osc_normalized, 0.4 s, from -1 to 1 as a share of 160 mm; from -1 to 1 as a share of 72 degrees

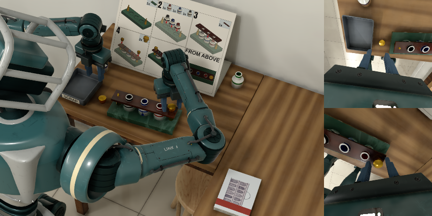R 509 -158 88, 0 1 -100, 75 -66 0, 41. L 457 107 132, 0 0 -100, 0 -100 0, 37. Base. Camera -505 -719 1412, 56 33 -76, 53 -85 2

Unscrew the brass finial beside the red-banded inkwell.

[-0.008, -0.004, -0.001, -0.002, -0.001, -0.356, 0.26, 0.000, 0.000, 0.000, 0.000, 0.000, 0.000, 0.33, 0.000, 0.000, 0.000]
